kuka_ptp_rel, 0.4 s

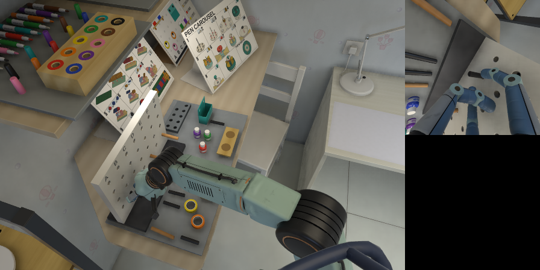R joints 1 5 91 10 42 -19, 575 24 113, 48 11 -87, 85 19 49, 38, tips 0 29 102, 23 13 146, -23 13 147. Torso joints 117. Camera 155 264 938, 36 -51 -78, -84 -53 -4

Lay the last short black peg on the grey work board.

PTP_REL {A1 -0.07, A2 1.69, A3 -0.25, A4 0.57, A5 -1.41, A6 -0.38}
GRIP(38.3)
